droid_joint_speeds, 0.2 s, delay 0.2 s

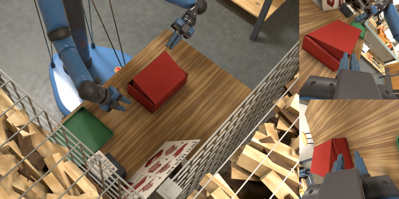R joints 21 5 95 39 -89 -6, 522 -238 900, 37 53 -76, -9 -80 -60, 30. L joints 15 5 84 68 -100 -63, 470 109 929, 7 -92 -37, -84 -26 48, 9. Torso joints 746. Base. Camera 1129 -846 2503, -30 38 -87, 74 67 4

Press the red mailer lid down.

[0.50, -0.18, -0.01, 0.31, 0.62, 0.43, 0.69, -0.71, -0.05, 0.58, -0.98, 0.29, 1.89, 0.88, 0.000, 0.000, 0.000, 0.00]
